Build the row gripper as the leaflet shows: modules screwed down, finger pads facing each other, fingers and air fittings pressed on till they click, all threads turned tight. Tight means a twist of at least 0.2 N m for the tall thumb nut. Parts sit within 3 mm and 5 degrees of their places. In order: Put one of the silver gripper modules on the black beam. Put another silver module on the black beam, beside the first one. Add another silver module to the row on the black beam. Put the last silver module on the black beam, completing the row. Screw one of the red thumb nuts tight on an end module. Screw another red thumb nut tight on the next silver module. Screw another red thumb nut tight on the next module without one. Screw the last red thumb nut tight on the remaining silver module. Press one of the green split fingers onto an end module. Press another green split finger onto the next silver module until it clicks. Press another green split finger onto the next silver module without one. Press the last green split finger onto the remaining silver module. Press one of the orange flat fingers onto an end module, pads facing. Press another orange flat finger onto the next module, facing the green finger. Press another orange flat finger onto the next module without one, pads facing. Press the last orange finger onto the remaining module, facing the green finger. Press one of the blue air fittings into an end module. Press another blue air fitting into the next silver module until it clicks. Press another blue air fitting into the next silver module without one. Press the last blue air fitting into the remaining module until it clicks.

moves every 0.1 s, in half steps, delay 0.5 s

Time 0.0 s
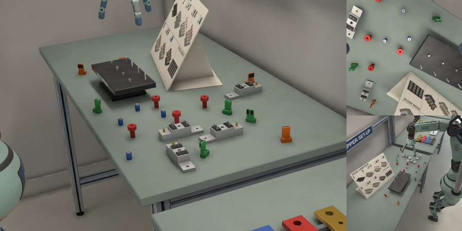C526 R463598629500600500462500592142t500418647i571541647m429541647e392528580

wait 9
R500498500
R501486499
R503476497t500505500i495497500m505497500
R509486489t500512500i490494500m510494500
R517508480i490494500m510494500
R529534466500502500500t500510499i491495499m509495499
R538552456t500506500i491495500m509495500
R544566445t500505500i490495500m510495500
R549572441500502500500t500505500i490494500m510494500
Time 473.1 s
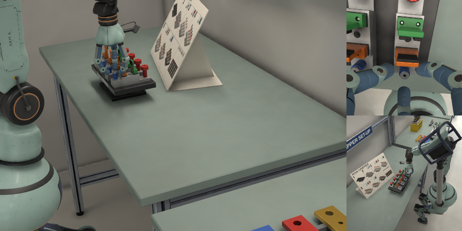C526 R445647652500600500497500400031t500477647i521512647m480511646e386554596

Rt500506500i495497500m504498500
Rt500506500i495497500m504498500
Rt500506500i495497500m504498500
Rt500506500i495497500m504498500
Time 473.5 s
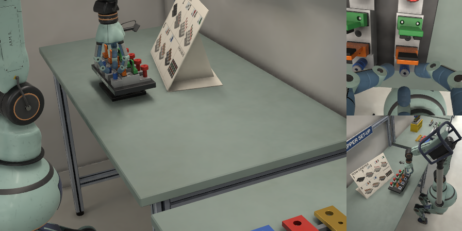C526 R445647652500600500497500400026t500480647i519511647m481510647e386554596

Rt500506500i495497500m504498500
Rt500506500i495497500m504497500
Ri495497500m504497500
Rt500503499i495497499m505497500
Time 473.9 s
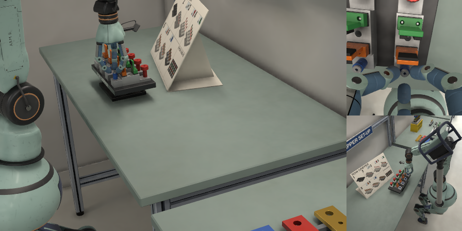C526 R445647652500600500497500400014t500487647i513507647m486508647e386554596

Rm505497500
Rm502499499
Rt500508496i491494494m508496495
Rt500513493i484491490m513492490
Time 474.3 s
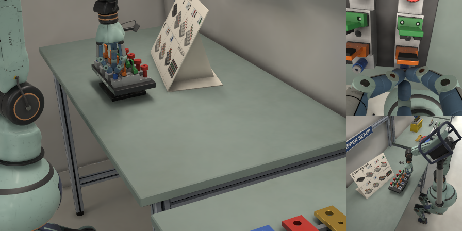C526 R445647652500600500497500400002t500494647i508505647m490506647e386554596

R500504500t500520488i476486482m522487483
R500510500t500527481i468481471m530483473
R500514500t500527481i468481471m530483473
R500518500t500527481i468481470
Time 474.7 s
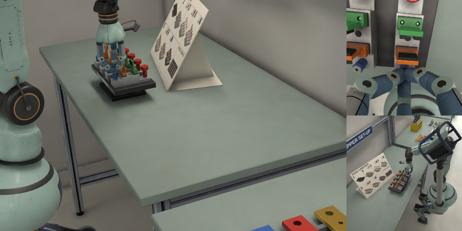C526 R445647652500600500497500400000t500493648i507504648m492504648e386554596

R500522500
R500522500m530482473
R500524500
hold
